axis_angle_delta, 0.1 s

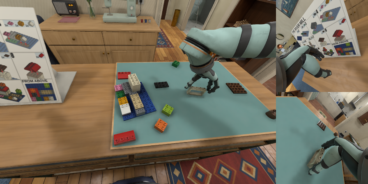R 490 -317 46, 0 1 -100, -27 -96 -1, 79, tips 13 -7 104, 17 85 106, 3 85 105. L 437 320 151, 0 0 -100, -77 -64 0, 44, tips 12 -11 104, 18 -67 105, 3 -67 105. Base. Head -9 32. Camera 251 -13 346, 63 -13 -77, -14 -99 5

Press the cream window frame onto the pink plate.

right position: 0.0 0.1 0.1; gripper: 7.9; thumb: 0.0 0.0 0.0; index: 0.0 0.1 0.0; middle: 0.0 0.0 0.0
left position: 0.0 0.0 0.0; gripper: 4.4; thumb: 0.0 0.0 0.0; index: 0.0 0.0 0.0; middle: 0.0 0.0 0.0
